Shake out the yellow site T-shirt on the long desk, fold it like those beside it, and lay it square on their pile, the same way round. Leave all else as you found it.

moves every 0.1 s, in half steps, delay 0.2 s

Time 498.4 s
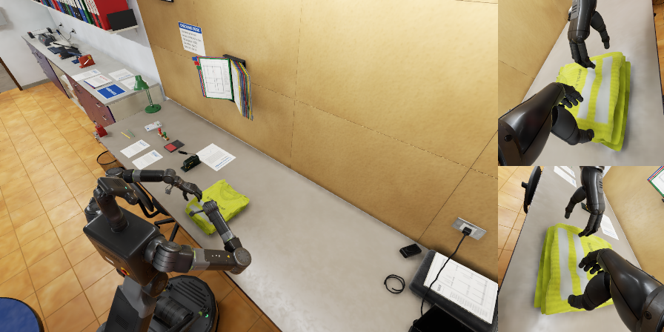C543 R425811484500600503472497596067t515506625i521588625m504588625r487589622l472588609e473782395 L393810516504600499401504509068t515494624i521412625m504412625r488411622l473410609e291754514

R529450463509522502500l500508496 L484448503500484490500i500494499r500493500
R521460473507516503500 L488462503500488492500i500496499l499493497
R511476485504508501500 L492478500l499494497
L496490501500498498500
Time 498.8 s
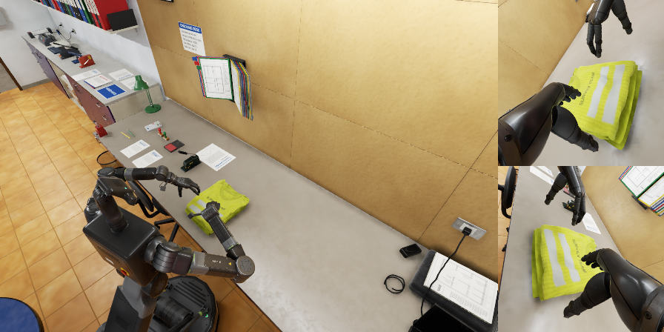C543 R431800475499599512488488599096t515488623i521606624m504606626r487606622l472602603e477777383 L390799518512599500401512496096t515512623i521397625m504394625r488394622l473402605e283750513

R500498500
hold
hold
hold
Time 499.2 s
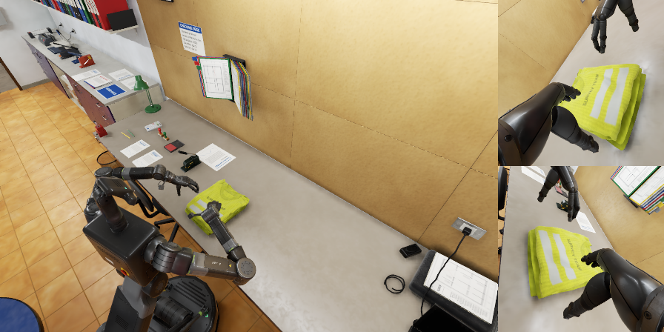C543 R432797474499599514492486599096t515487623i521605625m504606626r487607622l472604602e478776381 L389796518515599500401515493096t515512623i521394624m504394625r487393622l472396602e281750512

hold
hold
hold
hold
hold
hold
hold
L500498498
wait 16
B497500500
B489500500
B476500500
